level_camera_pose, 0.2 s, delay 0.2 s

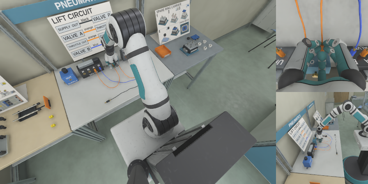R -212 714 659, -7 99 11, -91 -11 39, 18, tips 0 -18 147, 18 -5 146, 8 8 145, 13 -17 93, -9 -5 145. Base. Camera 773, 0 87 49, 100 0 0
R447679415493599511409489539018t500500500i500500500m500500500r500500500l500500500 B500500500

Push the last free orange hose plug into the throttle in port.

R446678416493599512409489539003m490490492l512507492
